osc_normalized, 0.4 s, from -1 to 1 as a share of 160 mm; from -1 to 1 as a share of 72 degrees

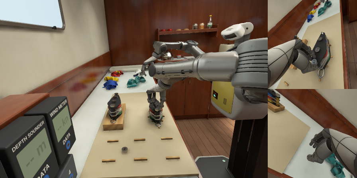R 501 -424 975, 0 0 -100, 100 0 0, 35, tips 14 25 134, 26 76 135, 7 76 135, -11 44 71. L 501 97 922, 0 0 -100, -63 78 0, 22, tips 15 -29 135, 26 -67 135, 7 -67 136, -11 -47 60. Base. Camera 593 818 1269, 3 -95 -32, -100 -1 -6

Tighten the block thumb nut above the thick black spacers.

[-0.001, -0.001, 0.000, 0.000, 0.000, 0.000, 0.33, 0.000, 0.000, 0.000, 0.000, 0.000, 0.000, 0.000, 0.000, 0.000, 0.000, 0.000, 0.000, -0.006, 0.004, 0.003, 0.002, 0.004, 0.471, 0.38, -0.006, 0.021, 0.002, 0.000, -0.035, 0.000, 0.000, -0.042, 0.000, 0.000, 0.023, 0.049, 0.000, 0.000, 0.000]
